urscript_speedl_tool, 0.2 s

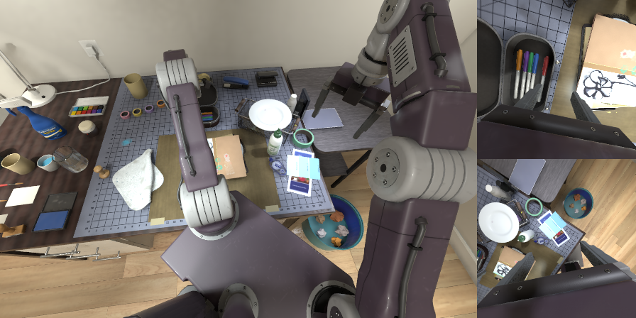R 269 398 352, 0 100 0, 78 0 -62, 110. L -197 659 586, 1 100 -9, 10 -9 -99, 70. Camera 727, 0 86 51, 100 0 0

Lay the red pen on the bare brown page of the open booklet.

speedl(in_tool([0.002, -0.002, 0.001, 0.00, 0.00, 0.00]), a=5) # right
rq_move(0) # right
speedl(in_tool([-0.004, -0.104, 0.011, 0.03, 0.01, -0.02]), a=5) # left
rq_move(185) # left
